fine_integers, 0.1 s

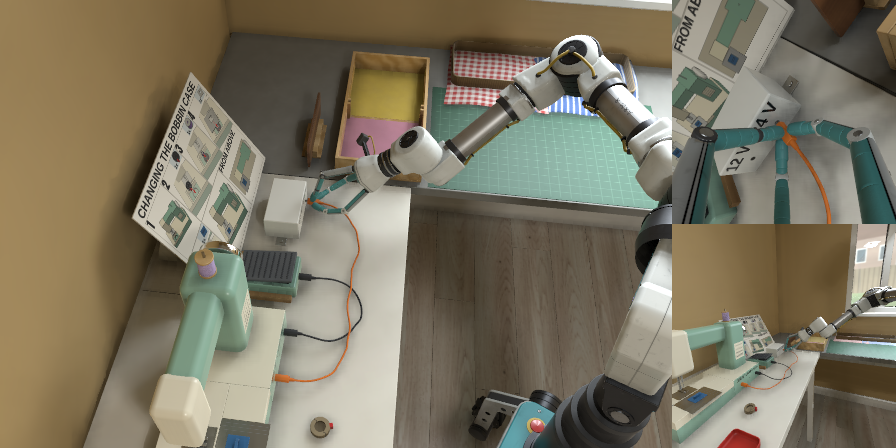R 770 -87 790, 66 39 -64, -56 -32 -77, 6, tips 0 -6 195, 10 5 197, -10 3 197. Base. Camera 198 714 1982, 33 -51 -79, -84 -55 1
76985,-8694,79023,-20124,11606,-5360,598,0,-632,19510,1006,503,19719,-1023,277,19747,0,0,0

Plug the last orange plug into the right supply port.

77519,-8562,78986,-20117,11621,-5378,179,0,-232,19410,-814,-413,18961,983,-504,18950,-6,-7,0
